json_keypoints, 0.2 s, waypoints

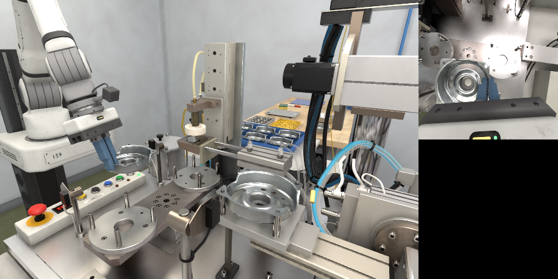R 577 -95 1073, 32 7 -94, 23 -97 0, 3. Camera 1045 -386 1316, -53 78 -34, 83 56 0
{"arm": {"points": [538.3, -103.8, 1186.4, 574.0, -83.7, 1073.0, 579.2, -106.0, 1073.0]}}

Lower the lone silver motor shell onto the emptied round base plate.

{"arm": {"points": [576.2, -150.2, 1177.0, 613.1, -132.2, 1063.8, 617.3, -151.7, 1063.8]}}
